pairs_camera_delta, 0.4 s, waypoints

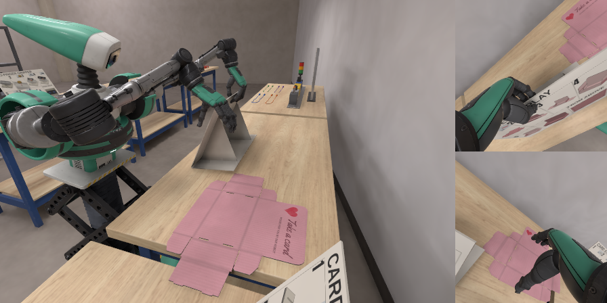R -37 -85 776, 1 90 43, 95 13 -30, 96, tips 15 -12 123, 21 106 124, 4 106 125, -13 107 122, -28 104 102. L 15 -232 1056, -35 79 50, -88 -47 12, 0, tips 18 -43 122, 26 -55 124, 4 -56 124, -13 -56 122, -26 -57 109. Base. Camera 497, -1 -90 -43

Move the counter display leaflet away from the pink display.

R: position x=+0 y=+0 z=-1 rotation rx=+0.1 ry=+0.0 rz=+0.0 | L: position x=+0 y=-35 z=-18 rotation rx=+3.6 ry=-4.6 rz=+9.4 thumb thumb_x=+2 thumb_y=-29 thumb_z=-16 index index_x=-6 index_y=+19 index_z=-9 middle middle_x=+1 middle_y=+9 middle_z=-4 ring ring_x=+1 ring_y=+4 ring_z=-2 little little_x=+0 little_y=+1 little_z=+0
